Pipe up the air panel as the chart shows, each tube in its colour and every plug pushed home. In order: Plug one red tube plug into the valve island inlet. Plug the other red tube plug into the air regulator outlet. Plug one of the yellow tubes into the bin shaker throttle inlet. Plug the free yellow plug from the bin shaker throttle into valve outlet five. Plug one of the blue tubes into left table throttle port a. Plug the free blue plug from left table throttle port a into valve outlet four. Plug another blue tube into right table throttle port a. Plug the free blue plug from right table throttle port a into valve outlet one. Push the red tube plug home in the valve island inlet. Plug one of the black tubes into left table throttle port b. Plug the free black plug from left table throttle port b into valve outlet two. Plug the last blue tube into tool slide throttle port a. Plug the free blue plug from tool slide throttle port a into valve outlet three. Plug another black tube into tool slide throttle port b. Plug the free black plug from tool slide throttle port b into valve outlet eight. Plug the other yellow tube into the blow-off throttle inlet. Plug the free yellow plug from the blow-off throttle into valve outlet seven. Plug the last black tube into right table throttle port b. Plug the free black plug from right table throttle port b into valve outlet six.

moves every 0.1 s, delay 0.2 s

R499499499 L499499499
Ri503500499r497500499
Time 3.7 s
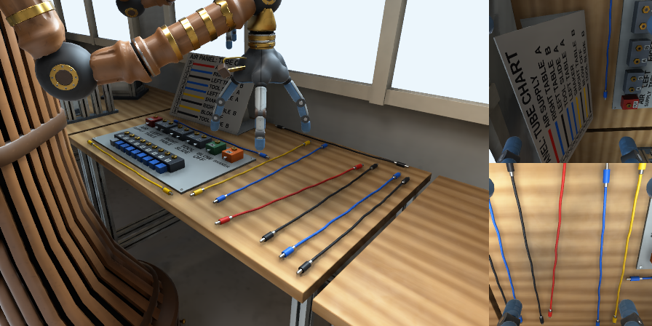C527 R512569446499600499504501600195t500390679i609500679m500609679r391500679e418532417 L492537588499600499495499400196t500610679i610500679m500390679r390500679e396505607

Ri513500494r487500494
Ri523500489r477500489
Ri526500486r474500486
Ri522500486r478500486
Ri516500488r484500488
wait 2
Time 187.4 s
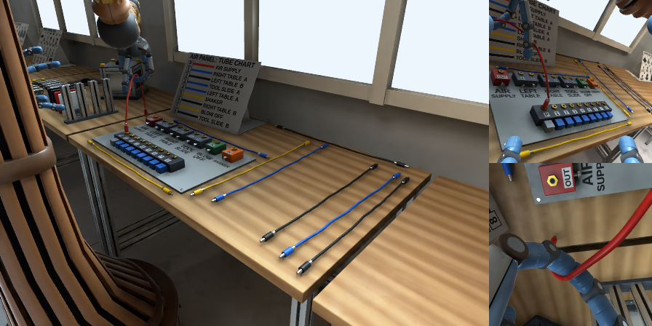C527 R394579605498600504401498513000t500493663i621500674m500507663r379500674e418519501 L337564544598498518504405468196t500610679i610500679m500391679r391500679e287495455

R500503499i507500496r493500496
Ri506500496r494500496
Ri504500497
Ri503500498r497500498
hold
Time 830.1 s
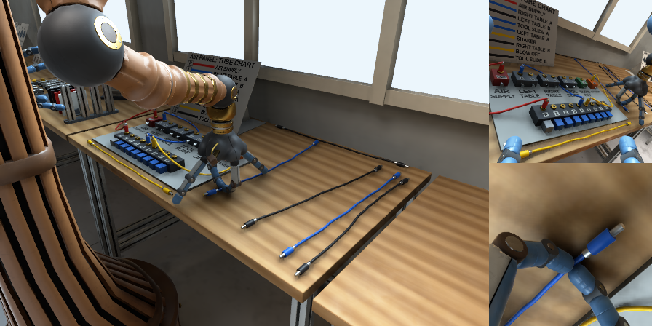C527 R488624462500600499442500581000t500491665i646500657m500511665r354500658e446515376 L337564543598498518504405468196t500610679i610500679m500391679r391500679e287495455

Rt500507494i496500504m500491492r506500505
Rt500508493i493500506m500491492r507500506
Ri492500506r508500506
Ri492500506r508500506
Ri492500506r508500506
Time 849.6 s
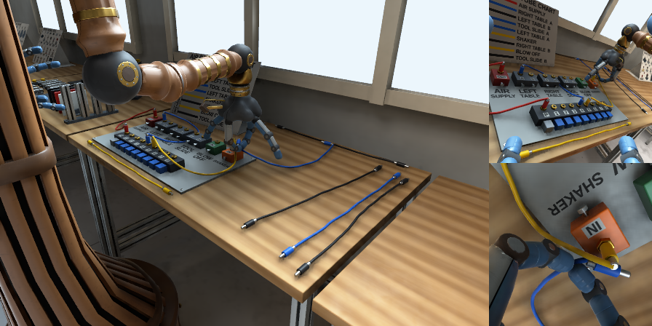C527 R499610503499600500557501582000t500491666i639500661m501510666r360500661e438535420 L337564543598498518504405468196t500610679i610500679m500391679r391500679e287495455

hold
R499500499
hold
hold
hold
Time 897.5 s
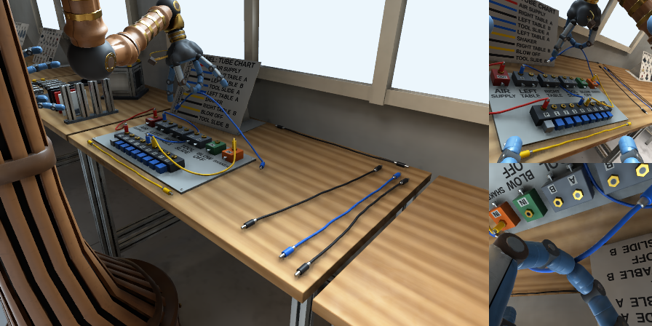C527 R460577553526596487541501591000t500492664i621500674m500509664r379500674e410533467 L337564544598498518504405468196t500610679i610500679m500391679r391500679e287495455

R510507494506499513500
R510507494506499512500
R507505496504499510500
R505504497503500507500
hold
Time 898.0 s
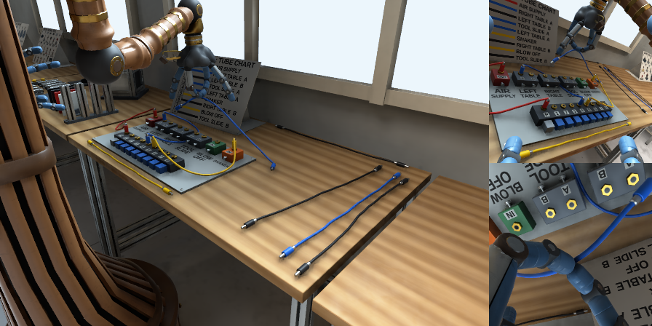C527 R464581551504600498539501592000t500492664i621500674m500509664r379500674e417535462 L337564544598498518504405468196t500610679i610500679m500391679r391500679e287495455

hold
hold
hold
hold
hold
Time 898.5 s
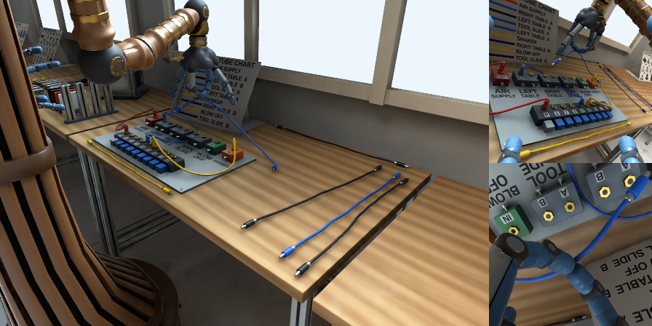C527 R465582551500600500539500592000t500492664i621500674m500509664r379500674e418535462 L337564544598498518504405468196t500610679i610500679m500391679r391500679e287495455

hold
hold
hold
hold
hold
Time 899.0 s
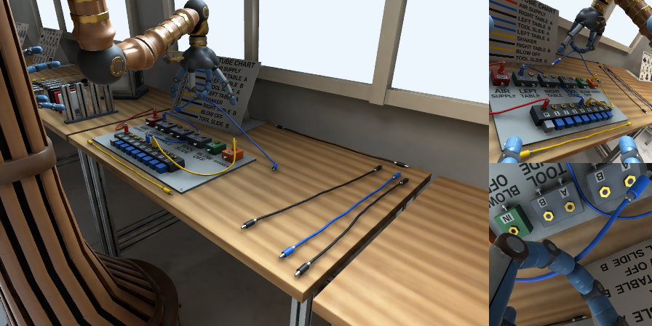C527 R465582551500600500539500592000t500492664i621500674m500509664r379500674e418535462 L337564544598498518504405468196t500610679i610500679m500391679r391500679e287495455

hold
hold
hold
hold
hold
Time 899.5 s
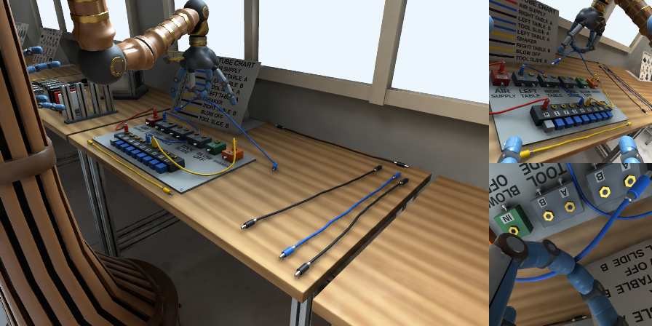C527 R465582551500600500539500592000t500492664i621500674m500509664r379500674e418535462 L337564544598498518504405468196t500610679i610500679m500391679r391500679e287495455

R502500499
R508498499500502501500
R515495499500505501500
R522494498500508500500e493496516
R527494497500511499500
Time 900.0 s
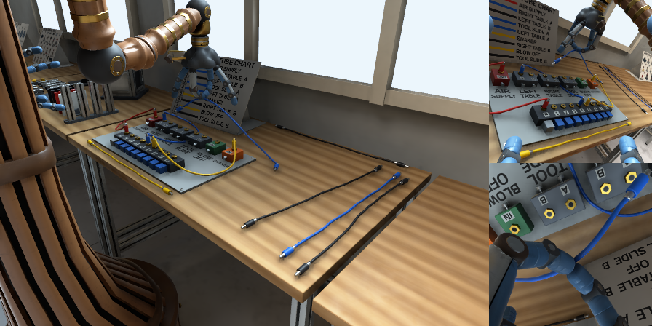C527 R467581551499600499541501591000t500492664i621500674m500509664r379500674e417535463 L337564543598498518504405468196t500610679i610500679m500391679r391500679e287495455

R530493496500512500500
R530493495500511500500
R529495496500511499500
R529496496500511499500
R529497495500512499500
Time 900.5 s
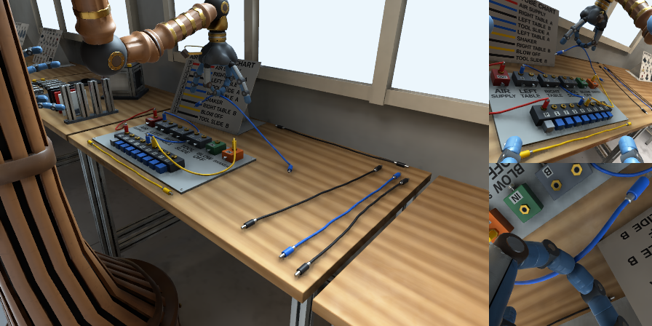C527 R482578549499600500558501582000t500492664i621500674m500509664r379500674e415532473 L337564544598498518504405468196t500610679i610500679m500391679r391500679e287495455

R528498495500512499500
R527500493500513499500e503493517
R527500492500515499500
R527501491500516499500
R529501489500517499500
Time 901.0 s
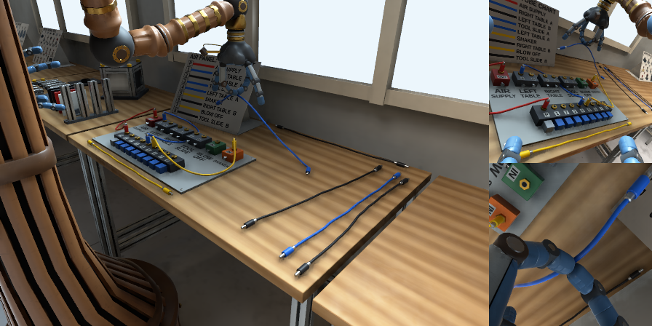C527 R497577546499600500576501565000t500492664i621500674m500509664r379500674e417528483 L337564544598498519504405468196t500610679i610500679m500391679r391500679e287495455

R529502489501517499500
R527503488501516499500
R526502488500516499500
R524502488500516499500
R522504489500516500500e508492513
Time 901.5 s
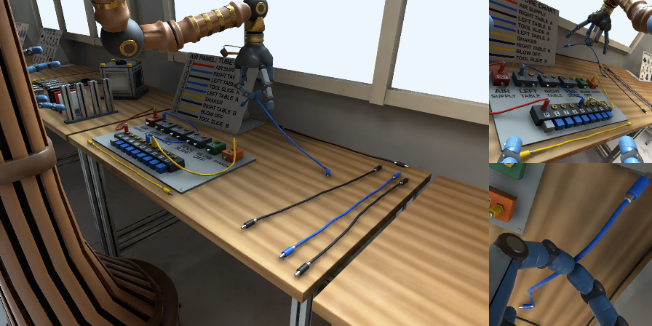C527 R512579541499600500592501539000t500492664i621500674m500509664r379500674e422525491 L337564544598498518504405468196t500610679i610500679m500391679r391500679e287495455

R521506488500516500500
R520507488500516499500
R519509486500515499500
R517511487500515499500
R516511487500515499500
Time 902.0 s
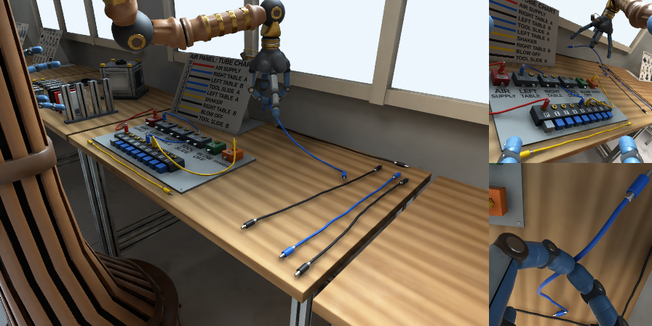C527 R524582535499600500600501509000t500492664i621500674m500509664r379500674e428521498 L337564544598498518504405468196t500610679i610500679m500391679r391500679e287495455

R513510489500512499500
R509506492501508499500
R504502496501504499500
R501500498
hold
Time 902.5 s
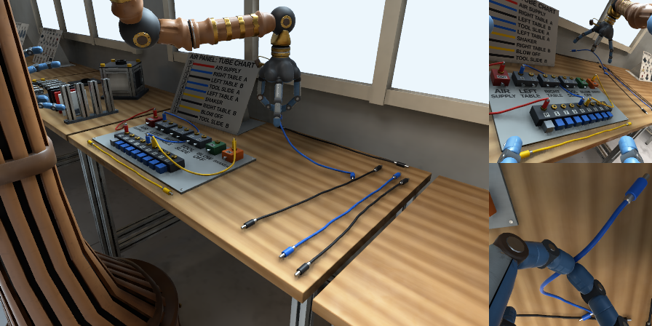C527 R531587530499600501599501487000t500492664i621500674m500509664r379500674e432519500 L337564544598498518504405468196t500610679i610500679m500391679r391500679e287495455

hold
R499499499500500500500
hold
hold
hold
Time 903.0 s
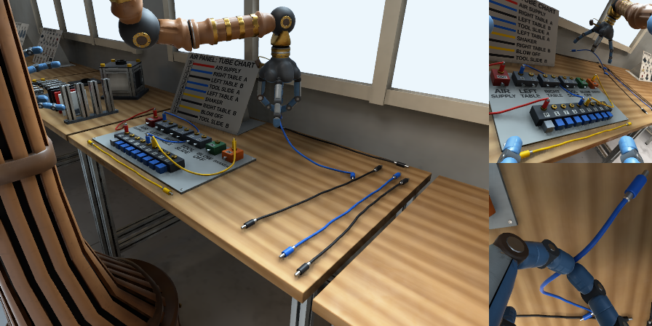C527 R531587530500600501599500487000t500492664i621500674m500509664r379500674e432519499 L337564544598498518504405468196t500610679i610500679m500391679r391500679e287495455

hold
hold
hold
hold
hold
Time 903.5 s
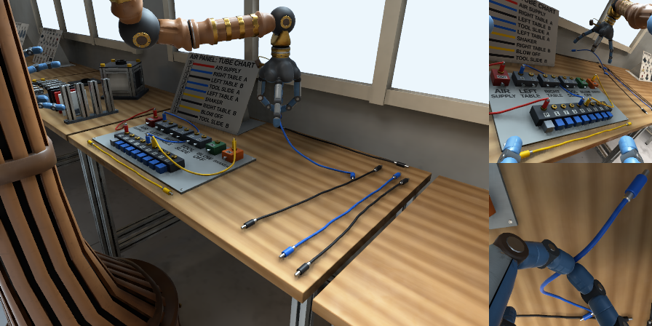C527 R531587530500600501599500487000t500492664i621500674m500509664r379500674e432519499 L337564544598498518504405468196t500610679i610500679m500391679r391500679e287495455

hold
hold
hold
hold
hold
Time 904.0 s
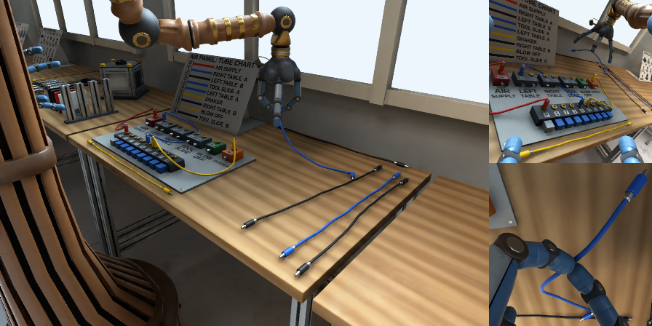C527 R531587530500600501599500487000t500492664i621500674m500509664r379500674e432519499 L337564544598498518504405468196t500610679i610500679m500391679r391500679e287495455

hold
hold
hold
hold
R499504501
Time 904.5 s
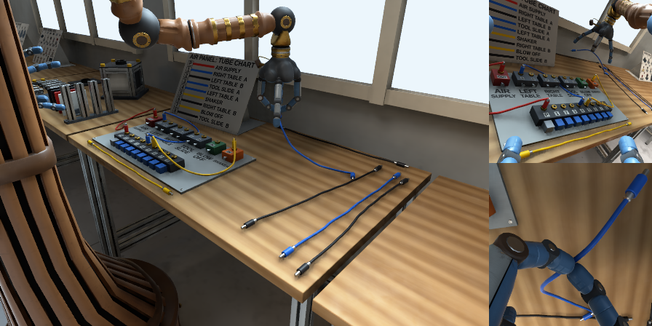C527 R531587530500600501599500487000t500492664i621500674m500509664r379500674e432519499 L337564544598498518504405468196t500610679i610500679m500391679r391500679e287495455

R498510503500499500500
R497516504
R495519506500499500500e499500501
R495519506500498500500
R495518506
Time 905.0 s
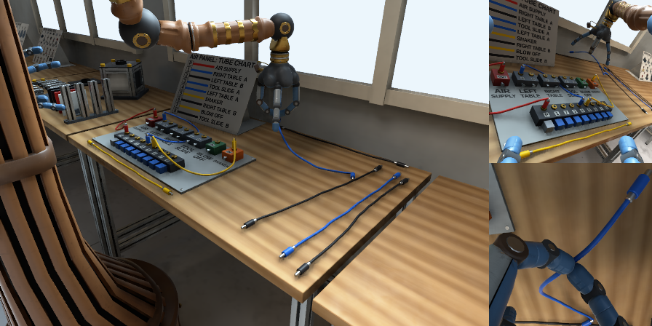C527 R530593532500600500599501488000t500492664i621500674m500509664r379500674e432520499 L337564544598498518504405468196t500610679i610500679m500391679r391500679e287495455

R495517505500498500500
R495517504
R495517502501498499500
R495516501
R496515500501499500500
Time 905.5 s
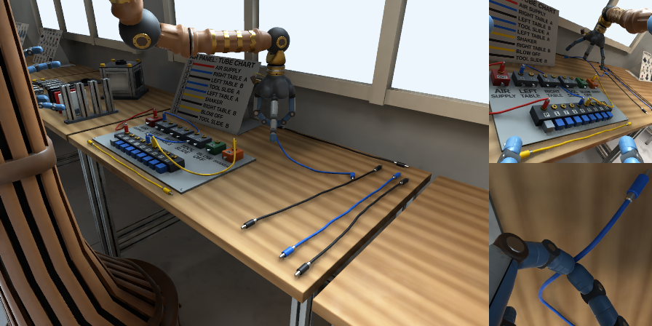C527 R527603535499600500600501491000t500492664i621500674m500509664r379500674e432520499 L337564544598498518504405468196t500610679i610500679m500391679r391500679e287495455

R496515501500499500500
R496515500500498500500
R496514500
R496513500501499500500
R495511500501498500500
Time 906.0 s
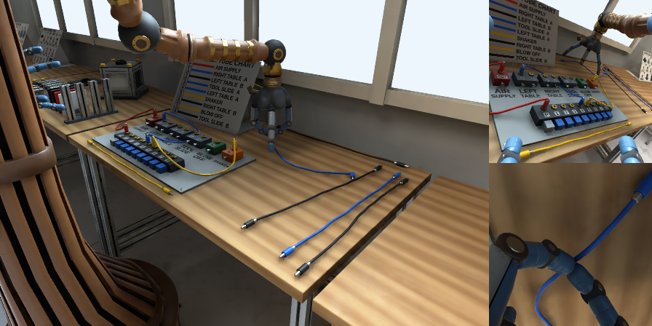C527 R525612536499600500600501494000t500492664i621500674m500509664r379500674e432521496 L337564544598498518504405468196t500610679i610500679m500391679r391500679e287495455

R494508498
R493507497500498500500
R493507497500498500500
R492506497500498500500e494503496
R491505496500498500500
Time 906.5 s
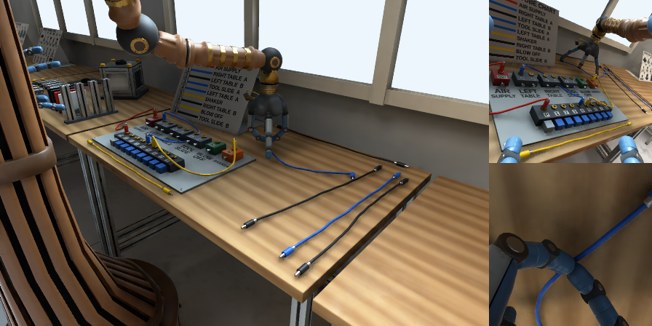C527 R522618536499600500600501497000t500492664i621500674m500509664r379500674e432523494 L337564544598498518504405468196t500610679i610500679m500391679r391500679e287495455

R491503495500498500500
R493502495
R495501496501499500500
hold
R499500499500500500500
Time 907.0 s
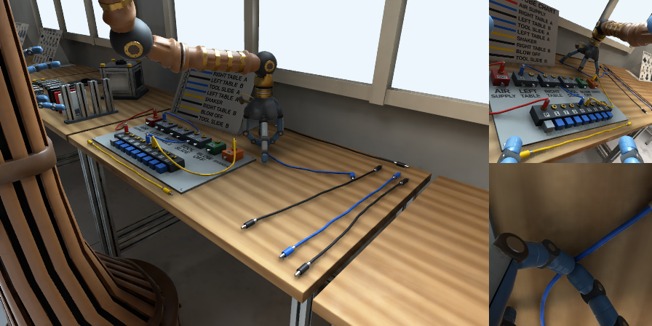C527 R518620534500600500600500500000t500492664i621500674m500509664r379500674e428525490 L337564544598498518504405468196t500610679i610500679m500391679r391500679e287495455

hold
hold
hold
hold
R499499499
hold
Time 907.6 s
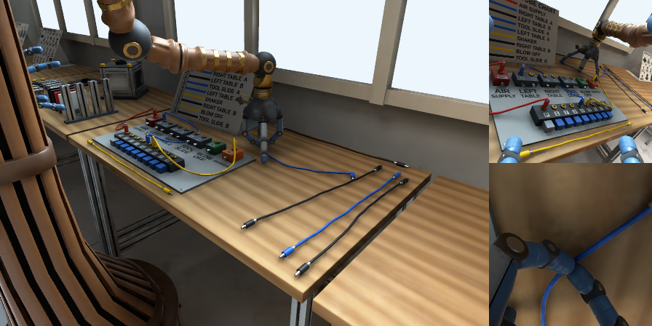C527 R518620534500600500600500501000t500492664i621500674m500509664r379500674e428525490 L337564544598498518504405468196t500610679i610500679m500391679r391500679e287495455

R499500499
hold
hold
R500499499
Rt500501498i506500497m500498497r494500497
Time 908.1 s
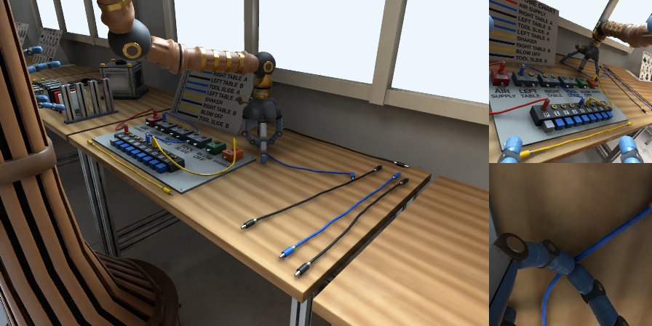C527 R517620534500600500600500501000t500492664i621500674m500509664r379500674e427526489 L337564544598498518504405468196t500610679i610500679m500391679r391500679e287495455

Rt500495498i516500490m500504498r483500490
Rt500491499i523500484m500509499r480500487
Rt500490500i517500488m500509500r483500488
Rt500494501i512500491r489500491
hold
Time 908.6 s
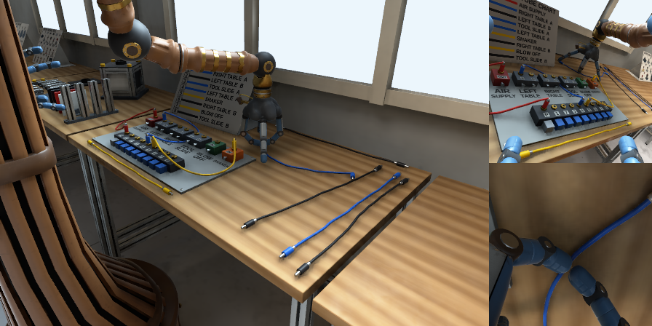C527 R518620534500600500600500501008t500486662i638500664m500513662r362500664e427526489 L337564544598498518504405468196t500610679i610500679m500391679r391500679e287495455

hold
hold
hold
hold
hold
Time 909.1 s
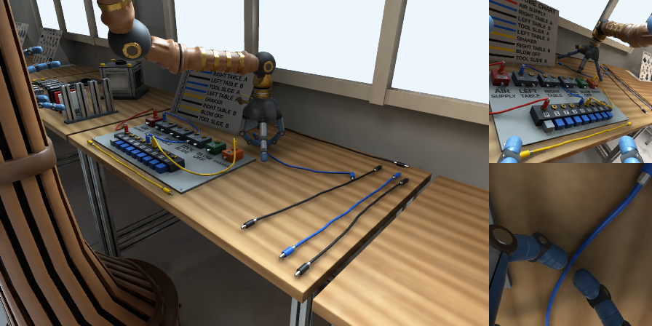C527 R518620534500600500600500501016t500482663i645500658m500518662r355500659e427526489 L337564544598498518504405468196t500610679i610500679m500391679r391500679e287495455

hold
hold
hold
hold
hold
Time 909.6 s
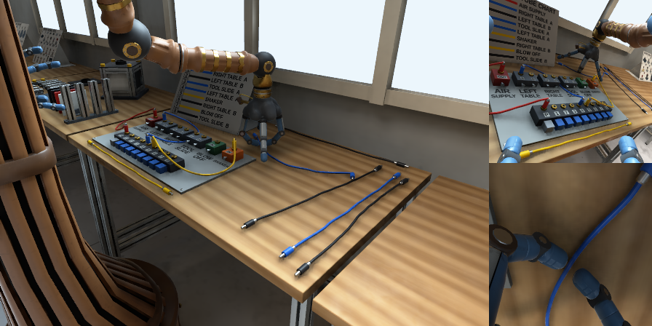C527 R518620534500600500600500501016t500482663i645500659m500518662r355500659e427526489 L337564544598498518504405468196t500610679i610500679m500391679r391500679e287495455

hold
R500496499
R500492500
R500488500
R500487499
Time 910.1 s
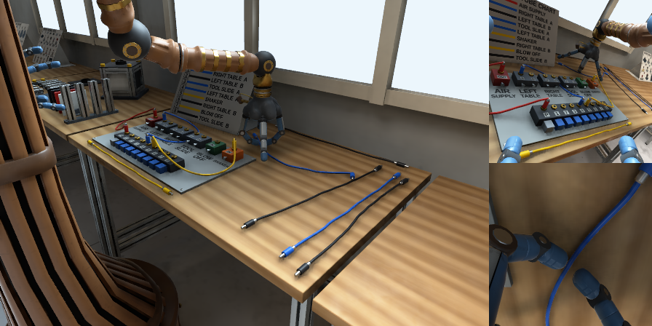C527 R518619534500600500600500501016t500482663i645500659m500518662r355500659e427526489 L337564544598498518504405468196t500610679i610500679m500391679r391500679e287495455

R500487499
R500488499500499500500
R502490497500494500500
R504491494500488500500e503501498
R509492490500485500500
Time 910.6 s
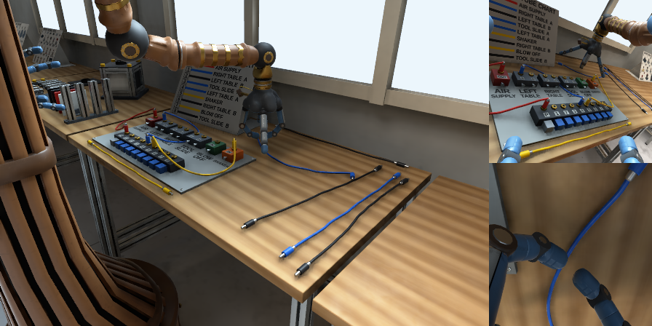C527 R518612534500600501600500503016t500482663i645500659m500518662r355500659e426526489 L337564544598498518504405468196t500610679i610500679m500391679r391500679e287495455

R513492487500485500500
R517493483500485501500
R521493481500484501500
R523494479500484500500
R524494478500485500500
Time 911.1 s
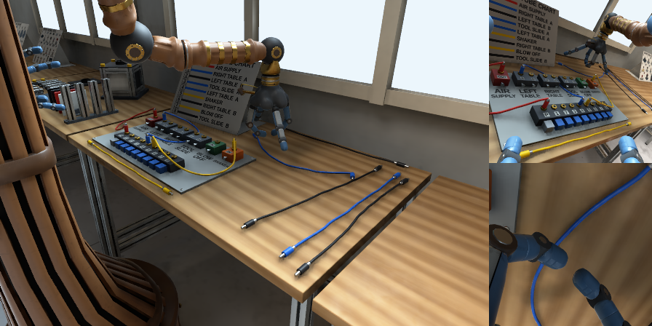C527 R524608527499600500595501530016t500482663i645500659m500518662r355500659e430527487 L337564544598498518504405468196t500610679i610500679m500391679r391500679e287495455

R525494477500485500500
R526495476500485499500
R526496477500485499500e516498500
R525496479500485499500
R524497481500485500500
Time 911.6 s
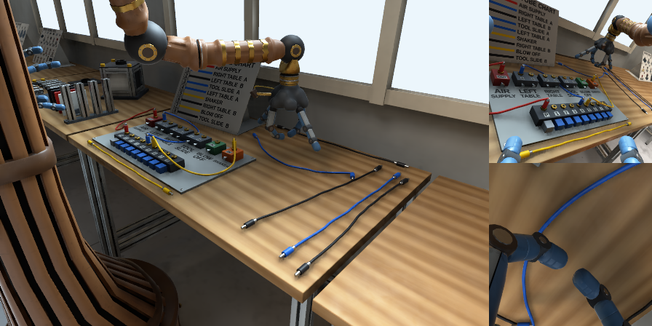C527 R538606515499600500582501557016t500482663i645500659m500518662r355500659e439527484 L337564544598498518504405468196t500610679i610500679m500391679r391500679e287495455

R524498481500485500500
R525499481500486499500
R526501481500487499500
R528503479500487499500
R530503478500487499500
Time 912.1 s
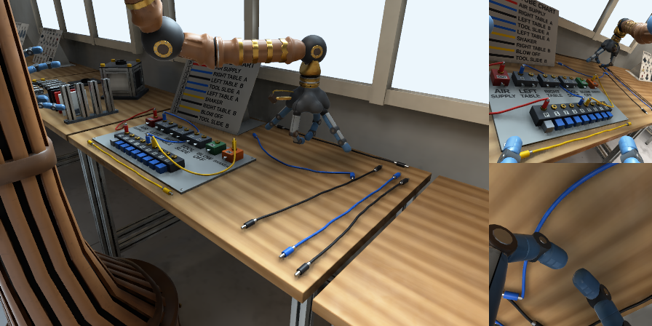C527 R552605504499600499563501578016t500482663i645500659m500518662r355500659e450524485 L337564543598498518504405468196t500610679i610500679m500391679r391500679e287495455

R530503478500487499500e528489500
R529503478500487499500
R528503480500488499500
R526504482500488499500
R522505484500487499500
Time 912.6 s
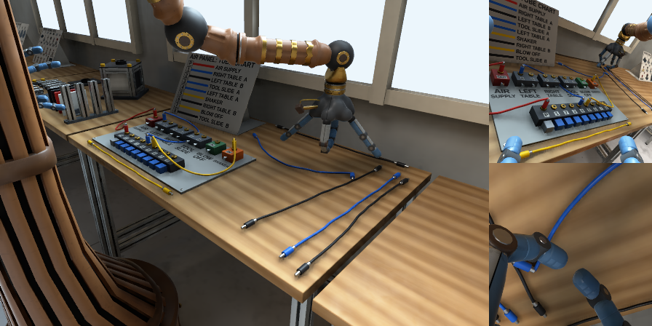C527 R569607493499600499541501591016t500482663i645500659m500518662r355500659e466519484 L337564543598498518504405468196t500610679i610500679m500391679r391500679e287495455

R518506487500487499500
R514507490500487499500
R510506493500488499500
R504507497500491499500
R500508500500494499500
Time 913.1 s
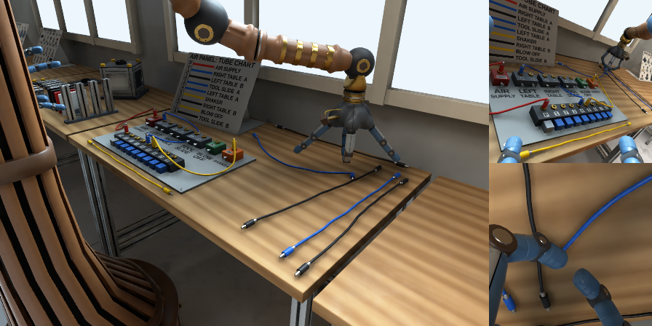C527 R580611485499600499517501599016t500482663i645500659m500518662r355500659e479514479 L337564543598498518504405468196t500610679i610500679m500391679r391500679e287495455

R499508501500496499500
R499509501500497499500
R499508500500498500500
R499506500500499500500
hold
